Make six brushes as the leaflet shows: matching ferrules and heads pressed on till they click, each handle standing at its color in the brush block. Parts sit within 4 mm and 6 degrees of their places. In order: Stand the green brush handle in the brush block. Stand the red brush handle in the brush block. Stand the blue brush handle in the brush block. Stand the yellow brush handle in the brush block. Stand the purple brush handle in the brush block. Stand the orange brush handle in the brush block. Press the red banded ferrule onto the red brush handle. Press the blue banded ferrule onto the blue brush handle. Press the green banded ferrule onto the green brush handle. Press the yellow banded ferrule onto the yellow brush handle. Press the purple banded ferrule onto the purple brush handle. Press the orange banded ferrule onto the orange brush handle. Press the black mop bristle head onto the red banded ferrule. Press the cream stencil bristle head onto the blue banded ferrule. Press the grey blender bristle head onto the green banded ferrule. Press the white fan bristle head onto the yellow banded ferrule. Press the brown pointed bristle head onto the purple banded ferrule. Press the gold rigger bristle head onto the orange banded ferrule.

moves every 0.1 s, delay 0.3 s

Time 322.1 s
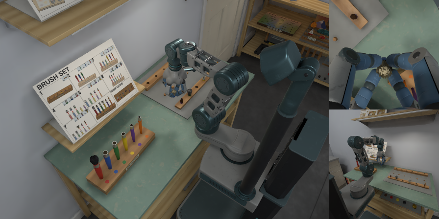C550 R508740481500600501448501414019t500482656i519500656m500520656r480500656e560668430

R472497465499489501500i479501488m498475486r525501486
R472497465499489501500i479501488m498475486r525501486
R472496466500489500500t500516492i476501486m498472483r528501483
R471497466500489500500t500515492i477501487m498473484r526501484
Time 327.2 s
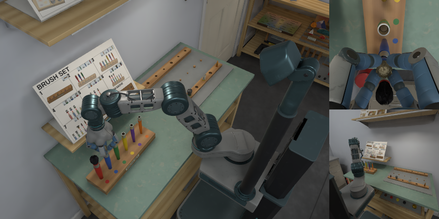C550 R437744406500600500518500402019t500482656i519500656m500520656r480500656e508677415

R501502500t499512494i480503489m497474484r527502483
R500503500t499512494i481503489m497474484r527502483
R500504500t499512495i481503490m497474485r527502484
Rt499513494i479503488m497472483r528502482
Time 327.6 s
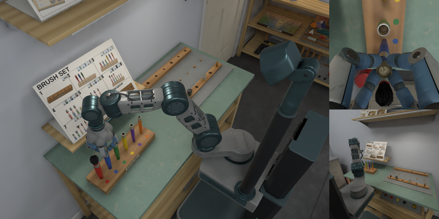C550 R437745406500600500518500402019t500482656i519500656m500520656r480500656e508676415

Rt499515492i476502486m497469480r531502480
Rt499518490i472502483m497466477r534502476
Rt499519490i471502482m497465476r536502475
Rt499519490i471502482m497465476r535502475
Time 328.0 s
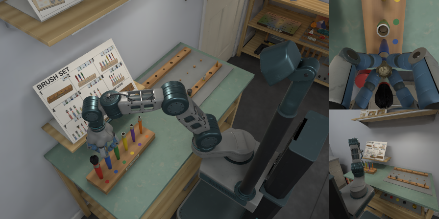C550 R437746406500600500518500402019t500482656i518500656m500520656r481500656e508677415

R500502500t499518490i471502482m497465476r535502475
R500504500t499518490i471502482m497465475r535502475
R500506500t499518490i471502482m497465475r535502475
R499506500t499518490i471502482m497465476r534502476
R500507500t499518490i472502482m497466477r534502476
R500508500t499518490i472503482m497466477r534502476
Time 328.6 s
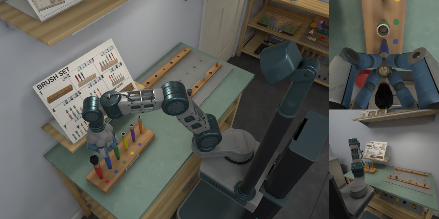C550 R437746406499600500518500402019t500482656i518500656m500520656r481500656e508676416

R500508500t499518490i472503482m497466477r534502476
R500507501t499518490i472503482m497466477r534502476
R500508501t499518490i472503482m497466477r534502476
R500508500t499518490i472503483m497466477r534502476
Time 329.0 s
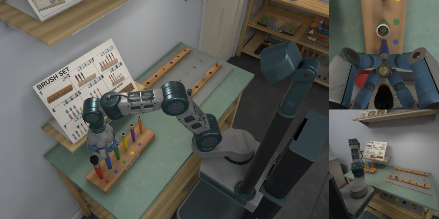C550 R437747406499600500518500402018t500482656i518500656m500520656r481500656e508677416

Rt499518490i472503483m497466477r534502476
Rt500520488i469500479m500467478r533500478
hold
hold
R499506501
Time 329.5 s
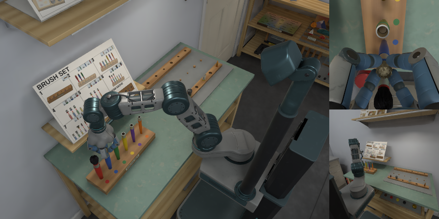C550 R437747406499600500518500402018t500483655i518500655m500520656r481500656e508676416

R499504501
R499501501
R499498501
R499497501
R500495501t500518490i472500482m500470481r530500481
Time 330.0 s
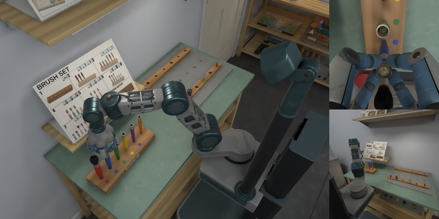C550 R437747406500600500518500402018t500482655i518500655m500520656r481500656e508677416

Rt500513493i479500488m500476487r524500486
hold
hold
R500501500t500514493
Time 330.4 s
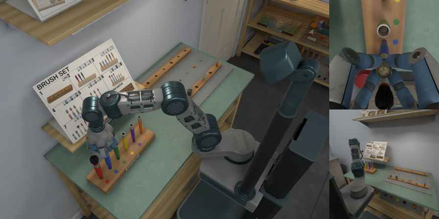C550 R437746406500600500518500402019t500482655i518500656m500520656r480500656e508677416

R500503500
R500504500
R500503500
hold
hold
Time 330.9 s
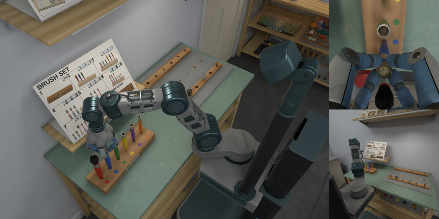C550 R437747406500600500518500402019t500482656i518500656m500520656r480500656e508677416

Rt500507497i489500495m500487494r513500494
Rt500499500i501500500m500501500r499500500
Rt500498500i502500500m500502500r498500500
Rt500496500i504500500m500504500r496500500
Rt500489500i511500500m500510500r490500500
Rt500486501i514500501m500514500r487500500
Ri511500501m500510500r490500500
Rm500505500
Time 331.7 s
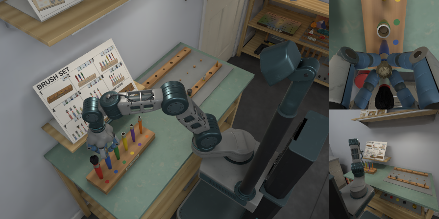C550 R437747406500600500518500402026t500479656i522500656m500524657r477500657e508677416

hold
hold
hold
Ri501500500
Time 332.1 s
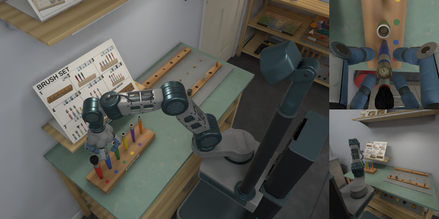C550 R437747406500600500518500402050t500466657i534500657m500535657r465500657e508677416

hold
R501498500
R501494500
R500490500
R500488500
R500486500
R501485500
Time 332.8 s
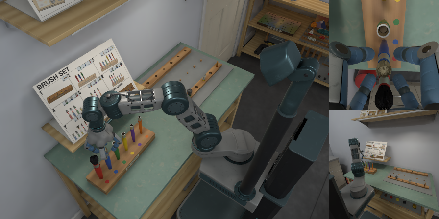C550 R437745406500600500518500402050t500466657i535500657m500535657r465500657e508676416

R500487500
R500491500
R500494500
R500496500
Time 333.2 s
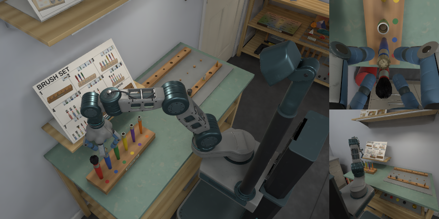C550 R437739406500600500518500402050t500466657i535500657m500535657r465500657e508676416

hold
hold
hold
R503500502
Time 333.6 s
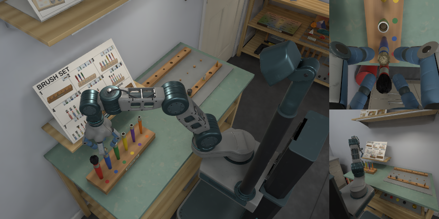C550 R437737406500600500518500402050t500466657i535500657m500535657r465500657e508677415

R507500505500501500500e508495500
R514499509500503500500
R521498512500504500500
R529498518500505500500
R535498523500506500500
R538498525500506500500
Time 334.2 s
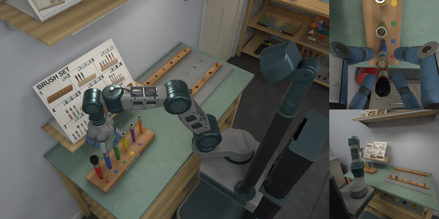C550 R441737409500600500516500401050t500466657i535500657m500535657r465500657e514673417

R537498527500507499500
R534499528500509499500
R532501530500511499500e529496506
R531502532500512499500
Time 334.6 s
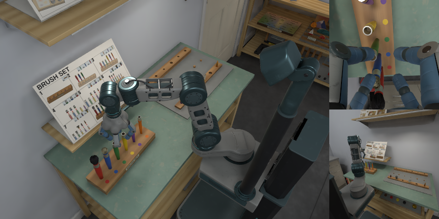C550 R456737418499600500507500400050t500466657i535500657m500535657r465500657e530667422

R529502534500512499500
R528503534500512499500
R529503533500512499500
R529502533500511499500
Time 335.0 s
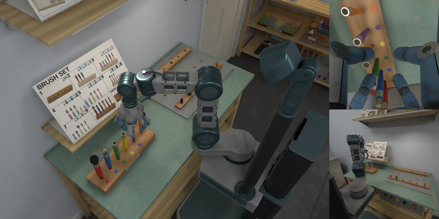C550 R469737432499600500491500400050t500466657i535500657m500535657r465500657e543666425

R529501534501511499500
R529502534501512499500
R529504532500512500500e516503498
R529504532500512500500
